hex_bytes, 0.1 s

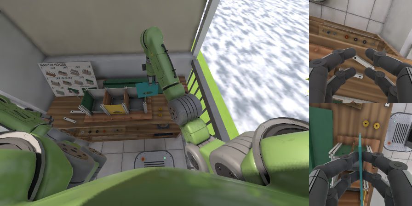R -10 485 432, 0 100 -1, 19 -1 -98, 0, tips 18 -7 145, 18 7 146, -18 7 146, -18 -6 146. L -653 612 200, 0 100 0, -96 0 -29, 13, tips 19 14 146, 18 -15 146, -18 -14 146, -18 15 147. Base. Camera 828, 0 86 50, 100 0 0

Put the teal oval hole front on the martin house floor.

6F784A7FC7FE80C83EFFF800800800800800800800800800800800800800800800800800800E53800800800800800800800800800800800800800800800
